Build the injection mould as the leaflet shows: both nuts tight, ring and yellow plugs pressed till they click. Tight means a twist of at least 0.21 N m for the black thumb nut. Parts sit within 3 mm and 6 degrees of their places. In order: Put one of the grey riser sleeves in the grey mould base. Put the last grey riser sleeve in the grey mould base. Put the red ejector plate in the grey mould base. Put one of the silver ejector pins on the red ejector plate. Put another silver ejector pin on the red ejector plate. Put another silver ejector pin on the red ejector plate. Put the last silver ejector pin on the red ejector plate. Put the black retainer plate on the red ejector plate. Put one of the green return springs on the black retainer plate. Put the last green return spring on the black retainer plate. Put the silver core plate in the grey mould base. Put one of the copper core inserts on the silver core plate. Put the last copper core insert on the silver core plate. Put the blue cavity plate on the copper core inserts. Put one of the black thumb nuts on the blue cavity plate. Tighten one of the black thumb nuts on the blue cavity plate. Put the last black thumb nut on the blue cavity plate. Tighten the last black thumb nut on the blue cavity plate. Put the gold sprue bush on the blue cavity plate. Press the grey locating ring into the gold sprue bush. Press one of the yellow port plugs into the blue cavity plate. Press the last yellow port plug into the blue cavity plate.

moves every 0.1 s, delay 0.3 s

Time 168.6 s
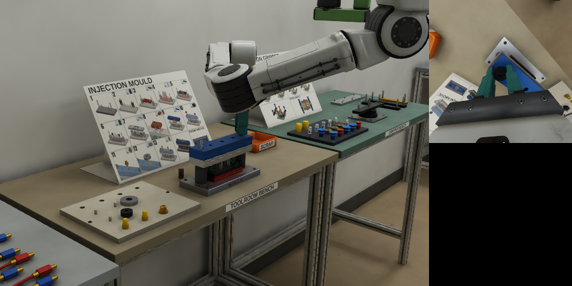C517 R527611634500600500506500400027e517560553

R500500500500559500500e496487501
R500500500500559500500
R500500500500559500500e496486500
R500500500500559500500
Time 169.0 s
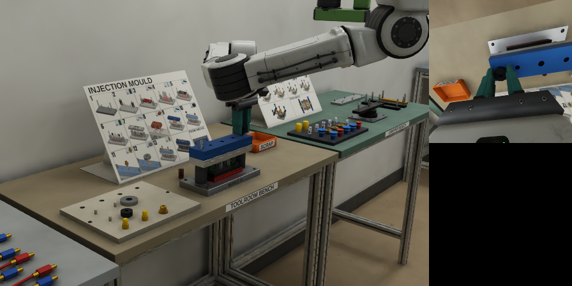C517 R527611634500600500426500433027e515554553

R500500500500560500500
R500500500500560500500e497488500
R500500500500559500500
R500500500500559500500
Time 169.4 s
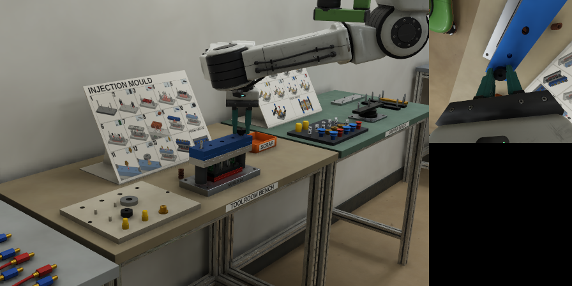C517 R527611635500600500401500514027e514548553

R500500500500559500500e498490500
R500500500500560500500
R500500500500560500500
R500500500500559500500e499493502
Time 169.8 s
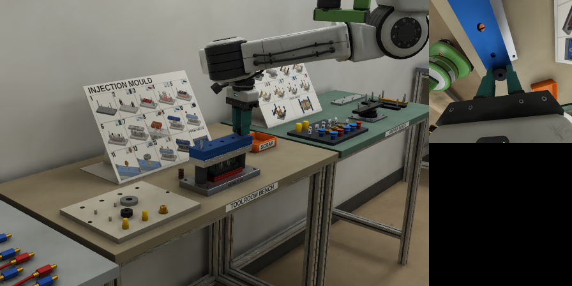C517 R527611634500600500448500586027e513544553

R500500500500559500500
R500500500500559500500e499492502
R500500500500559500500
R500500500500556500510e499492501
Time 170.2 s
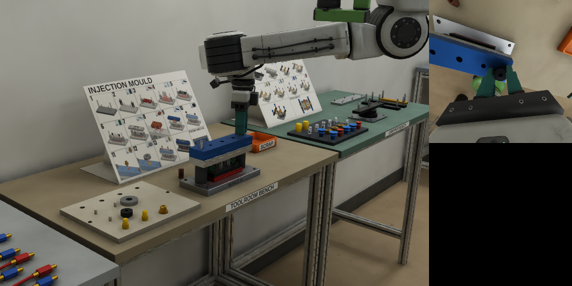C517 R527611634500600500534500594027e512541554

R500500500500535500500
R500500500500513500500
hold
hold
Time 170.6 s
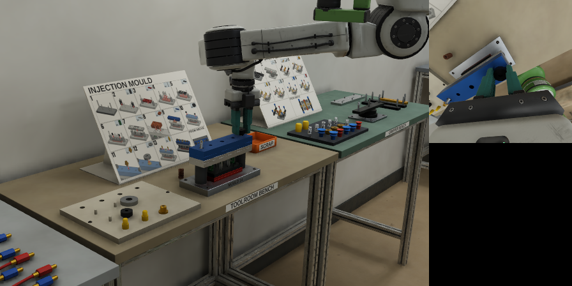C517 R527611634500600500594500535027e512538555

hold
R500499500500495500500
R500499500500475500500
R500499500500454500500
